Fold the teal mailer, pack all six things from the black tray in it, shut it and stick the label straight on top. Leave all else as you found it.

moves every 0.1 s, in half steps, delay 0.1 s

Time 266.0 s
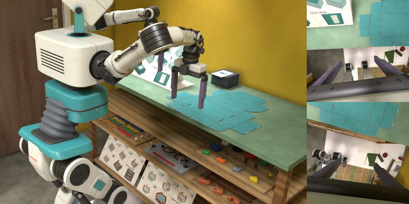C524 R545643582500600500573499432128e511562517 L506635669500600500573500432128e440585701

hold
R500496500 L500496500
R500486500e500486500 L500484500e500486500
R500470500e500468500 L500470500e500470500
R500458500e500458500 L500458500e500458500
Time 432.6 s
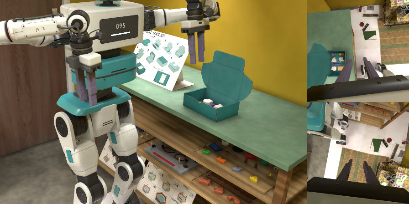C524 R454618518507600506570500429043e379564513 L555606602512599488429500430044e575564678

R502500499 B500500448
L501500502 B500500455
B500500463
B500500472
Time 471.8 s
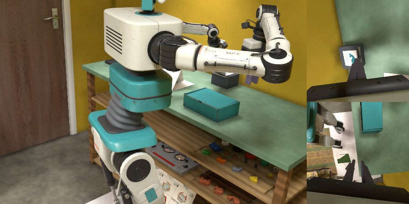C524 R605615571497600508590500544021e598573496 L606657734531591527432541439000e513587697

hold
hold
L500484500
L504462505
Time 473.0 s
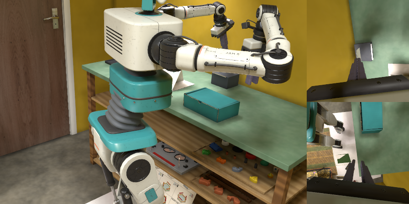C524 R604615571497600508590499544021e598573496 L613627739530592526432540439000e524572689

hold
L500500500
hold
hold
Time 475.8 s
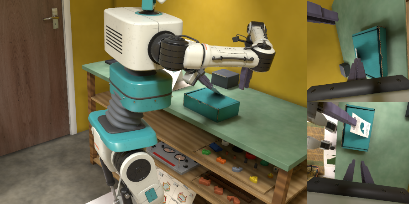C524 R610639623496600505578500563021e600581546 L579650645558567547449575458000e525591686

R430536592e460508581 L485536489
R434544591e453508580
R444540574 L499502498
R460530553
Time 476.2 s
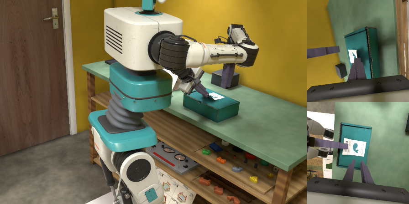C524 R594647643496600505578500563021e591583566 L575658643558567547449575458000e527595684

R479518529
hold
hold
hold
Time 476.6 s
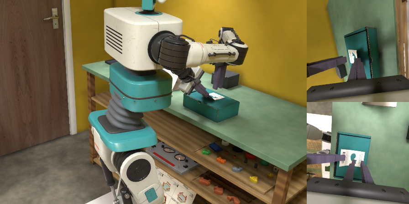C524 R589652651496600505578500563021e585585573 L575658643558567547448574457000e526595684

hold
R500522506501500502497
R499542513501500502496
R496546512500498500509
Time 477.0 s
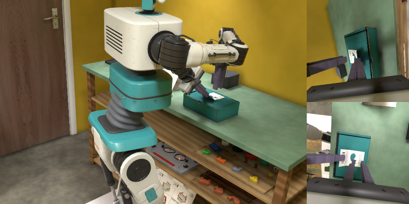C524 R589653651496600505578500563021e585586573 L575658643558567547448574458000e526595684

R499538509
R500532504502500499497
R501526502 L500500500500500500514
R502516499 L500500500500500500513
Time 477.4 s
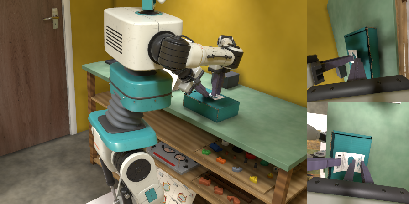C524 R588662653496600506578500563021e582591576 L575658643558567547448574458000e527595684

hold
R502514499500500500497
hold
R499514498498500501497
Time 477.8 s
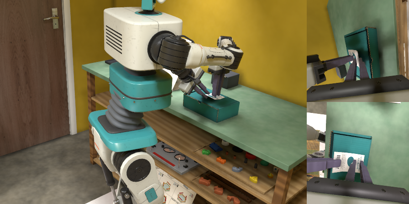C524 R588662654496600506578499563015e582591575 L575658643558567547448574458013e526595684

hold
R499514496499500503497
hold
R496514495499500503497
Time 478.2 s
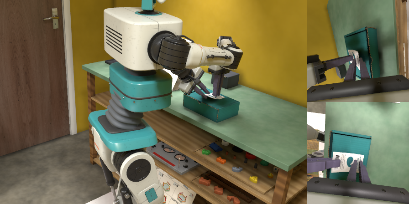C524 R589662654497600506577498563009e582590576 L575658643558567547448574458013e526595684

L499496498
R496514495499500503497 L490478491
L478460482499498503517
L464458479489498515500e508462505
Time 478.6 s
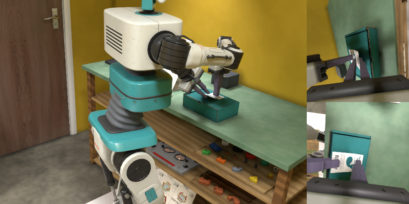C524 R589662654497600507577498563000e582591575 L574656642558567547448574457013e527595683

R499510496497500503524 L455466483478500527500e498432522
R495486493 L446472488468500540500e474418544
R489460489 L439470497462500546527e444428562
R474456478e527482475 L436454528462500540500
